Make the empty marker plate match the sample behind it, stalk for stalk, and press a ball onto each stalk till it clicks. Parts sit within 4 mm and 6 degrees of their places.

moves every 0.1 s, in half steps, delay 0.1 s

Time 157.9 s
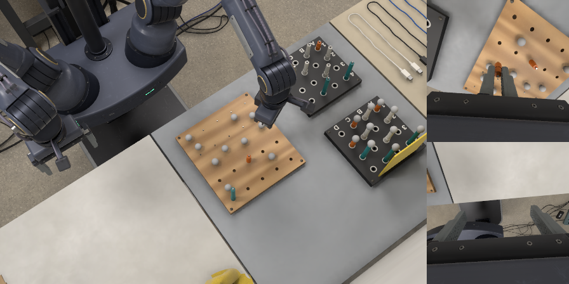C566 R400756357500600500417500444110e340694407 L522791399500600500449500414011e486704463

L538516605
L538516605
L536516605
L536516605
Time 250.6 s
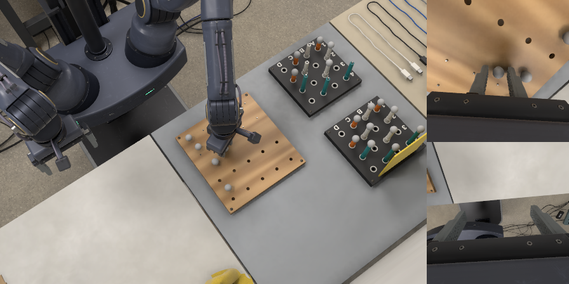C566 R400756357500600500417500444110e340694407 L489813384500600500450500414032e485709448

L498498502500500500468
hold
hold
hold
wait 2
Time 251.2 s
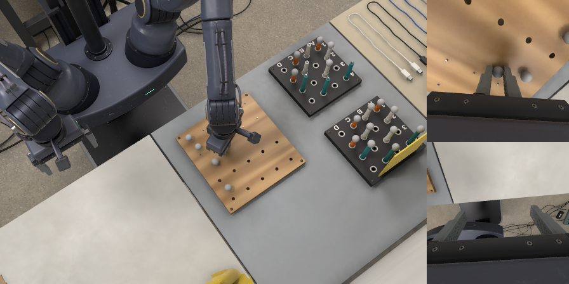C566 R400756357500600500417500444110e340694407 L489813384500600500450500414018e485709448

L500494502
L500478502
L505458508
L525444532
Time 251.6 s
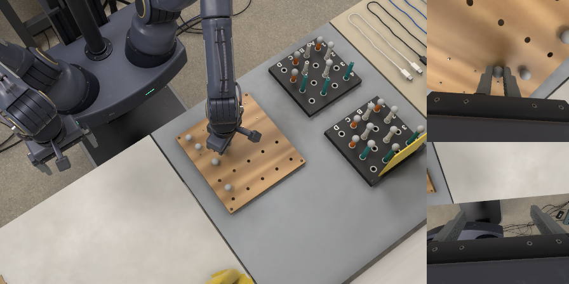C566 R400756357500600500417500444110e340694407 L489808385500600500450500414018e485708451

L546442560
L562456581
L568474586
L570484588
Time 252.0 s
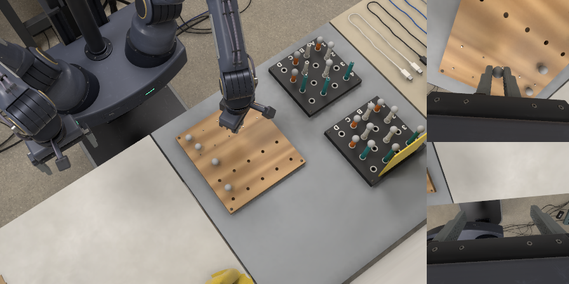C566 R400756357500600500417500444110e340694407 L504799402499600500450499414018e485702466

L569486590
L571486592
L571486590
L568488588
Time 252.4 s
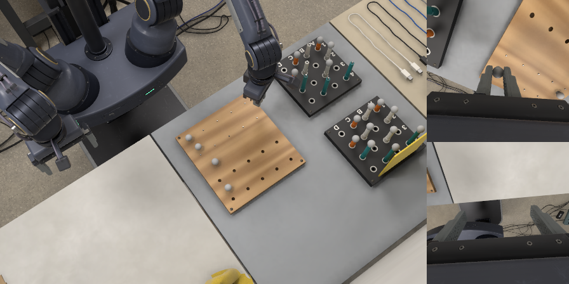C566 R400756357500600500417500444110e340694407 L519796421499600500450499414018e484700479

L571488592
L571488590
L570486588
L568486588
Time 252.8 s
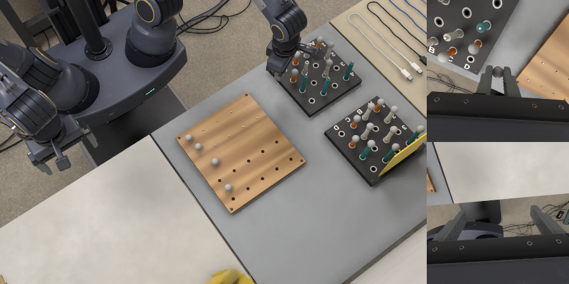C566 R400756357500600500417500444110e340694406 L533794438499600500449499414018e483699486

L568488588
L568490588
L566492584
L550502566
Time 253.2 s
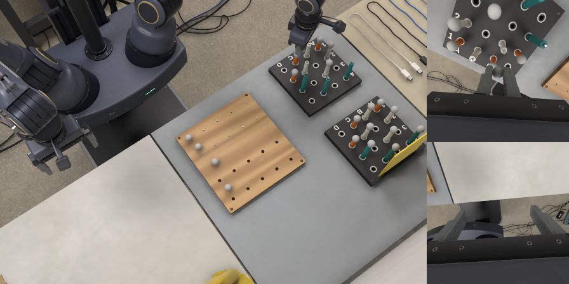C566 R400756357500600500417500444110e340694406 L548792456499600500449499414018e485700489

L532512543
L516510521
hold
hold
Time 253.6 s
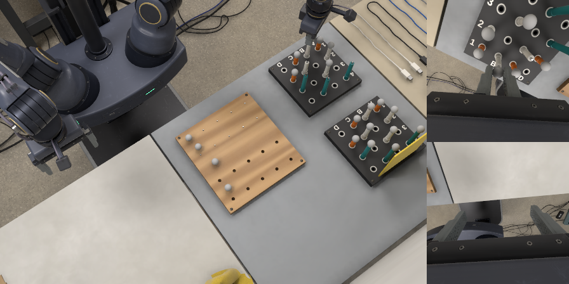C566 R400756357500600500417500444110e340694406 L553794462500600500449500414018e488702489

hold
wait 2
L496498500
hold
hold
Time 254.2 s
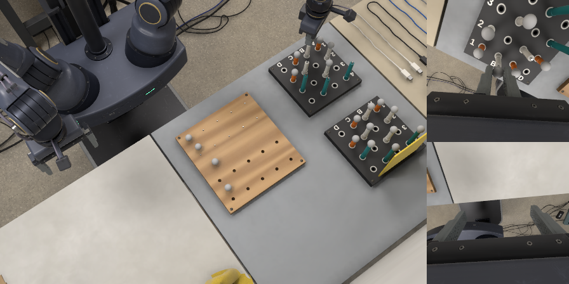C566 R400756357500600500417500444110e340694406 L553794462500600500450500414018e488702489

L498498500
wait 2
L498504500
L496512500
L496516500
L498518500
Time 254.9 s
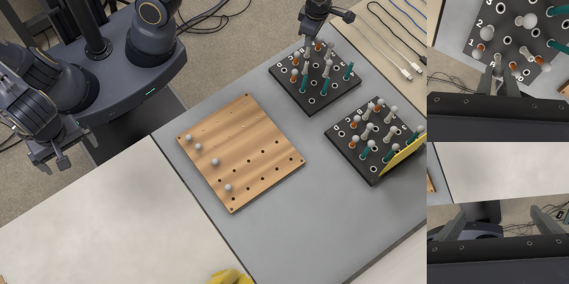C566 R400756357500600500417500444110e340694406 L553796461500600500450500414018e488702489

L498514502
L498506502
L498498500
L498490500
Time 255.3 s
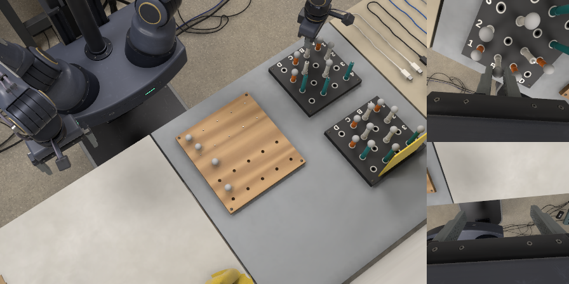C566 R400756357500600500417500444110e340693406 L553797461500600500450500414018e489702489

L498488500
hold
hold
hold
L498506500
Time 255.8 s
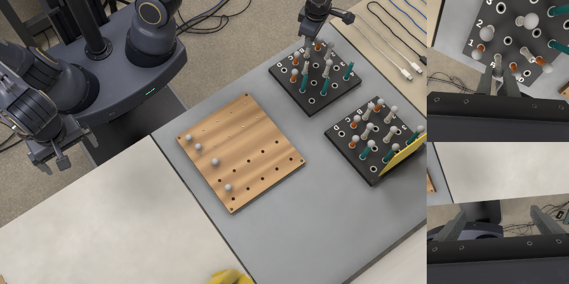C566 R400756357500600500417500444110e340694406 L553796462500600500450500414018e488702489

L498512500
hold
L496502500498500500514
hold
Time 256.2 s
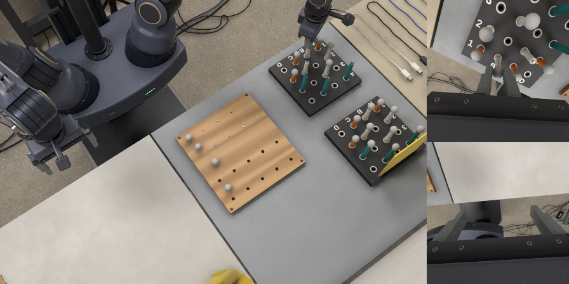C566 R400756357500600500417500444110e340693406 L553797462500600500450500414018e489702489

hold
hold
L500500502500500500500
hold
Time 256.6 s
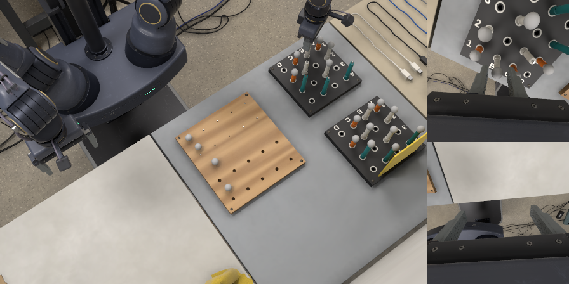C566 R400756357500600500417500444110e340694406 L553798461500600500449500414032e489703489

L498494502
L498478502
L496456498
L487436485
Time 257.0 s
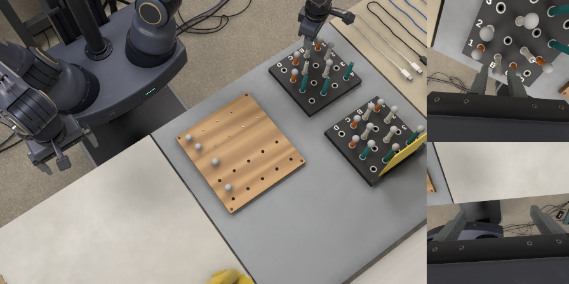C566 R400756357500600500417500444110e340694407 L553794461500600500450500414032e487702489

L473428468
L455452446
L439486425
L432508418
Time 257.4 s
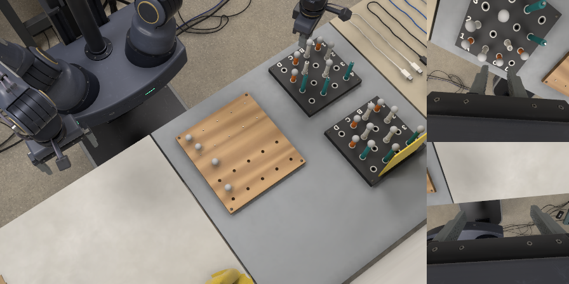C566 R400756357500600500417500444110e340694406 L542785448500600500449500414032e482698490

L432516416
L432520418e505502487
L432520418
L432520418
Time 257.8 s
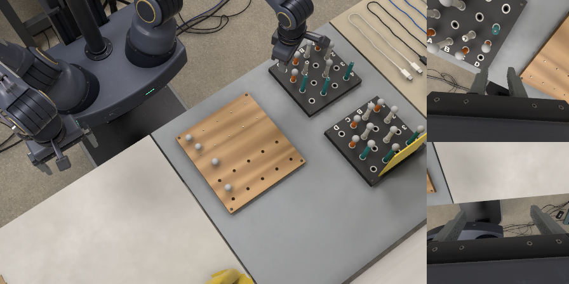C566 R400756357500600500417500444110e340694406 L529788432500600500450500414032e482698487

L432520418
L432520418
L432520416
L432520418
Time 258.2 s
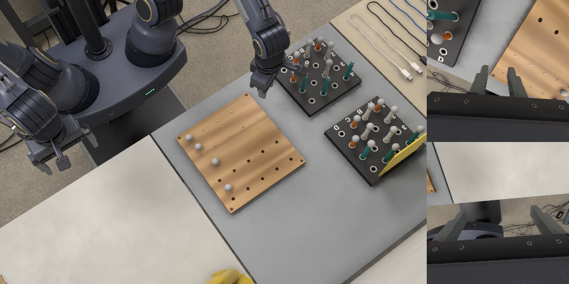C566 R400756357500600500417500444110e340694407 L514793415500600500450500414032e484700478

L432520416
L434520418
L434520420
L434518420
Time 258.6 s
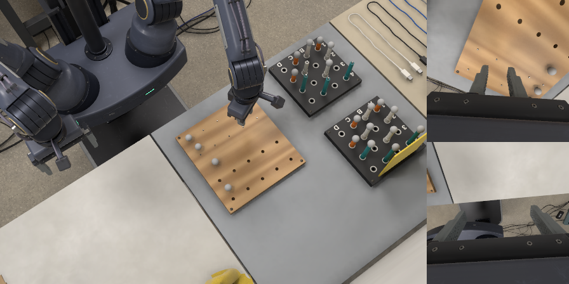C566 R400756357500600500417500444110e340694407 L500798396500600500450500414032e485703464

L432520418
L434522422
L439524425
L453526444
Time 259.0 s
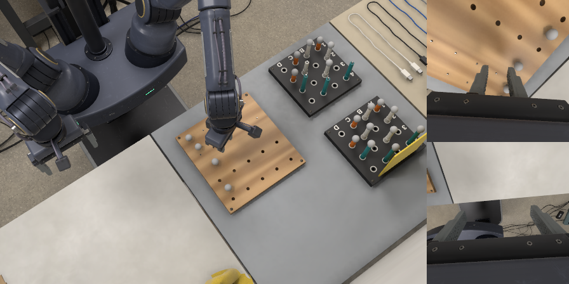C566 R400756357500600500417500444110e340694407 L484803377500600500450500414032e483708449

L469526465e500522462
L489514485
L498504496
hold
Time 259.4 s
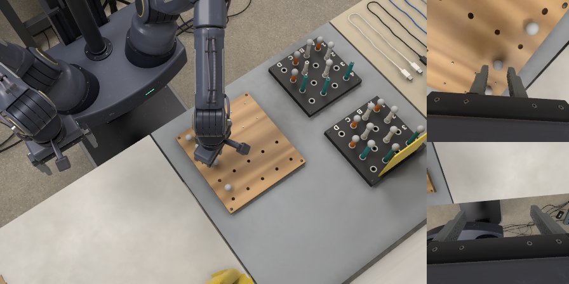C566 R400756357500600500417500444110e340693407 L482806374500600500450500414032e483711443

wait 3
L500498504
L502498504
hold
hold
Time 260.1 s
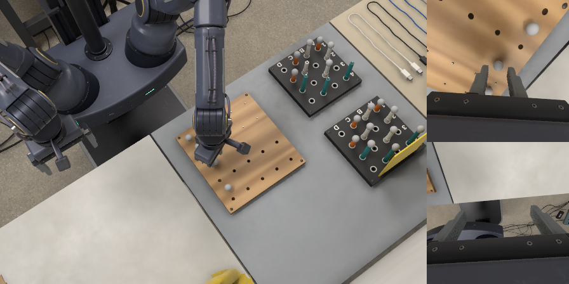C566 R400756357500600500417500444110e340694407 L482806374500600500450500414032e483711444

hold
L498516502
L498532502
L500532502
L500520502
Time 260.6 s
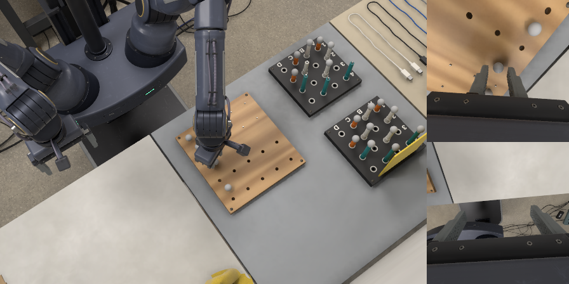C566 R400756357500600500417500444110e340694407 L482811374499600500450500414032e483712442

L500510502
hold
hold
L500498502500500500468
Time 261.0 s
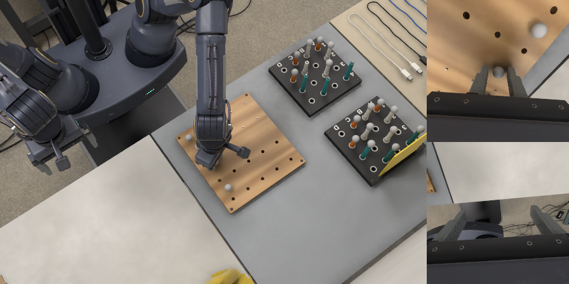C566 R400756357500600500417500444110e340694407 L482813374500600500450500414032e483713441

hold
hold
L498498502
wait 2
L500496502
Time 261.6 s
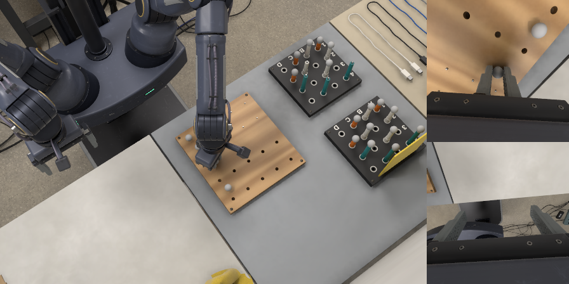C566 R400756357500600500417500444110e340694407 L482813374499600500450500414018e483713441

L500478502
L505458508
L525444530
L549442556
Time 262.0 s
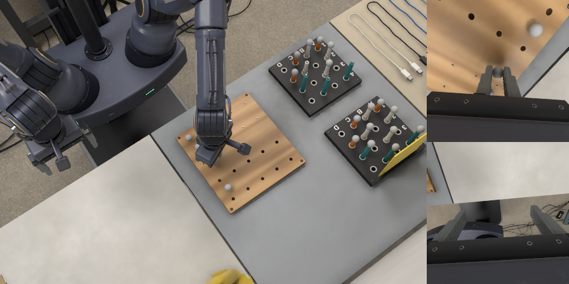C566 R400756357500600500417500444110e340694407 L484805377500600500449500414018e483709446

L567454574
L574472581
L574484583
L576486585
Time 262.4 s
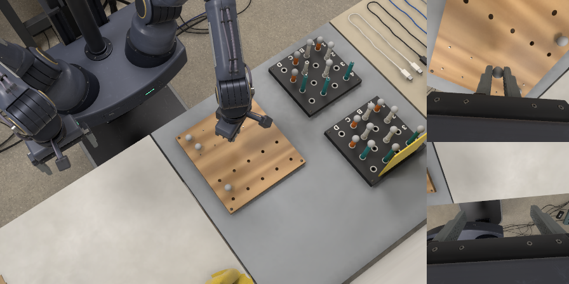C566 R400756357500600500417500444110e340694407 L500798393499600500450499414018e486704462

L574486583
L576486585
L576488585
L576488585
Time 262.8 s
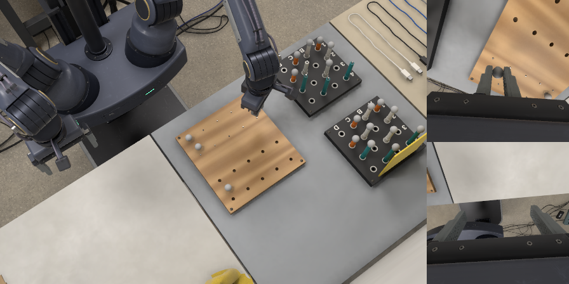C566 R400756357500600500417500444110e340694407 L516796411499600500449499414018e487702474

L574486583
L576486583
L576486585
L576488585
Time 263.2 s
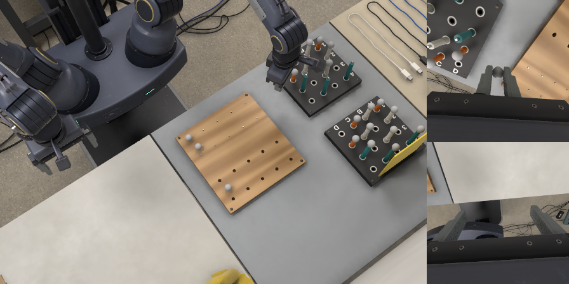C566 R400756357500600500417500444110e340694407 L533793429499600500449499414018e487701482

L572490582
L570494578
L554502561
L534510539
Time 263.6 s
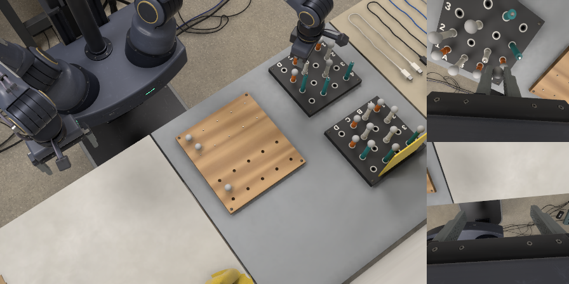C566 R400756357500600500417500444110e340694407 L548792444499600500449499414018e489703485

L516508521
hold
hold
L498498500
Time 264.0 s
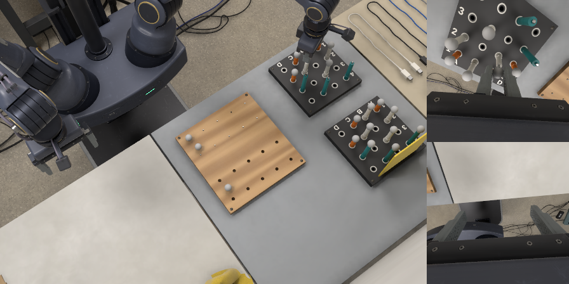C566 R400756357500600500417500444110e340694406 L550794447500600500449500414018e490703486

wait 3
L498500498
hold
L498498500
hold
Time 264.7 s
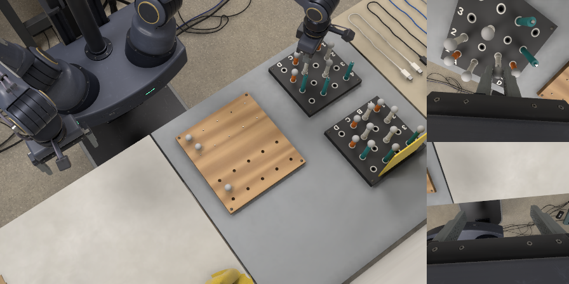C566 R400756357500600500417500444110e340694407 L550794446500600500449500414018e490703485

hold
L498504500e505504506
L496512500
L496518502
L498518500
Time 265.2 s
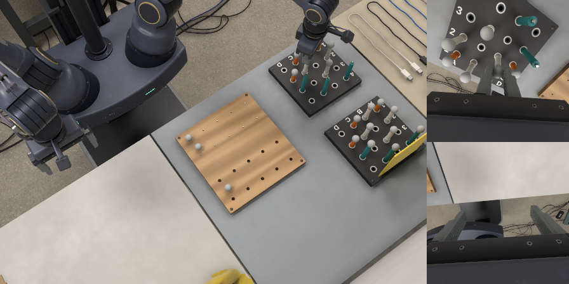C566 R400756357500600500417500444110e340694407 L550796446500600500449500414018e491704486

L500512500
L498506502
L498498502
L498490502
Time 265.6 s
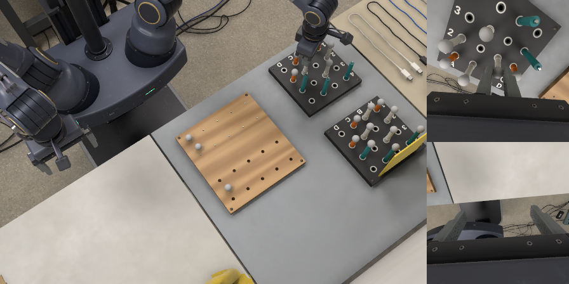C566 R400756357500600500417500444110e340694406 L550797446500600500450500414018e491704486

L498488500
hold
hold
hold
L498506502
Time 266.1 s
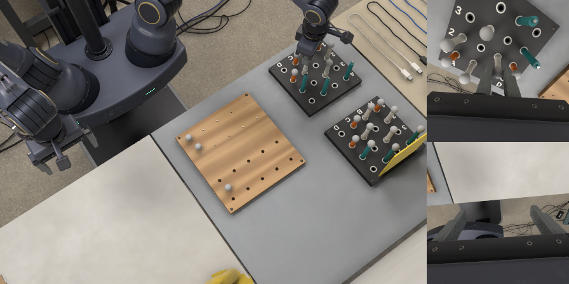C566 R400756357500600500417500444110e340694407 L550796446500600500450500414018e491704486

L498512502
hold
L498504500500500500514
hold
hold
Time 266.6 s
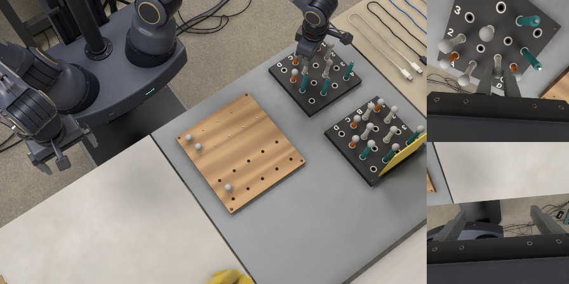C566 R400756357500600500417500444110e340694407 L550797446500600500450500414018e492704486

hold
hold
hold
L498494502
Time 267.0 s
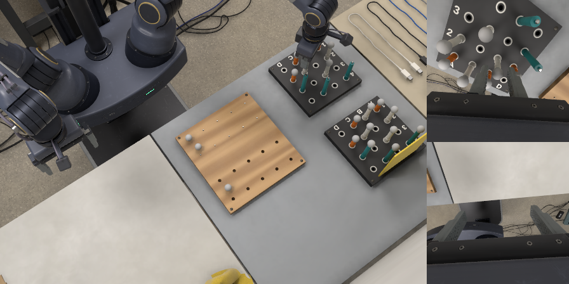C566 R400756357500600500417500444110e340694406 L550798446500600500450500414032e492705485

L498476502
L496456498
L481438486
L461432471
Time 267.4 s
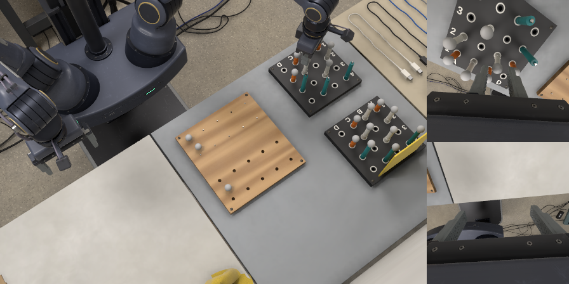C566 R400756357500600500417500444110e340694407 L548790445500600500450500414032e488702487

L438454456
L420482441
L413506434
L416518438
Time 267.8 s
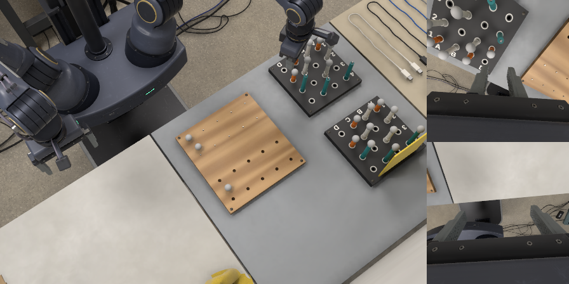C566 R400756357500600500417500444110e340694406 L533785433500600500449500414032e483699487

L416522438
L414522436
L416522438
L416524438
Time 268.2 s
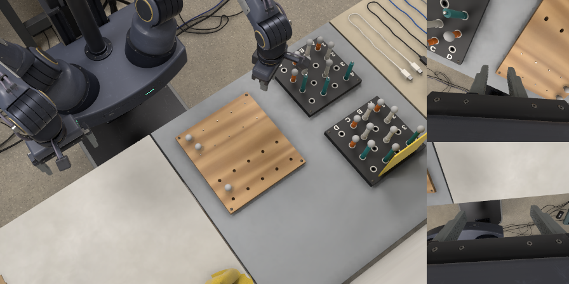C566 R400756357500600500417500444110e340694406 L512791418500600500450500414032e482698483

L416524438
L416522436
L416522436
L416524438
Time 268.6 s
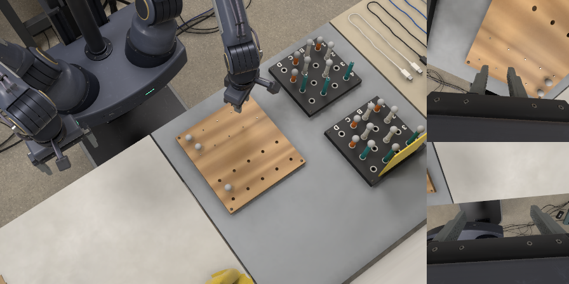C566 R400756357500600500417500444110e340694407 L494796404500600500450500414032e482699473

L416524440e505512443
L416524438e502514438
L420524437e496516434
L422526441
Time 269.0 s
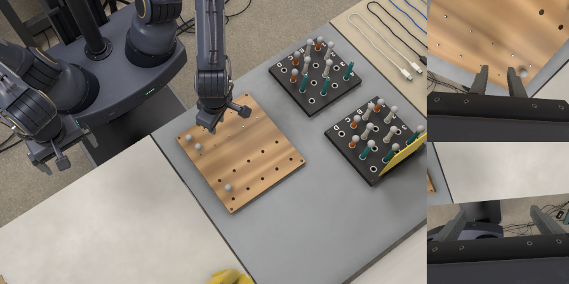C566 R400756357500600500417500444110e340693407 L479801393500600500450500414032e482702460

L442528457
L461526473
L483516490
hold
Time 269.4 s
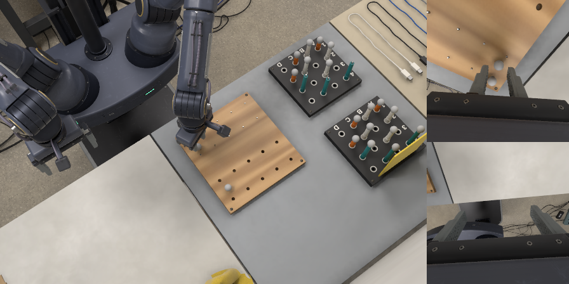C566 R400756357500600500417500444110e340693407 L469806386500600500450500414032e480705451

hold
hold
hold
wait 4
L500516502
